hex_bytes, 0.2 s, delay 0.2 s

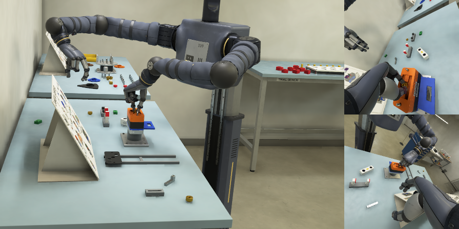R -366 404 1956, 0 100 0, 90 0 -44, 63, tips 15 8 124, 24 86 126, 6 86 126, -10 40 66, -21 39 60. L -109 503 1874, -1 100 0, 78 1 -63, 2, tips 15 -34 124, 16 -57 126, 7 -45 63, -10 -43 56, -22 -42 50. Base. Camera 1490, 2 27 96, 100 -8 0

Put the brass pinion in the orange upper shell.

80080080080080080058D800800800800800800800800800800800800800800800800800800800800800F387FB8398087FA7BF807800800800800800800800800800800800800
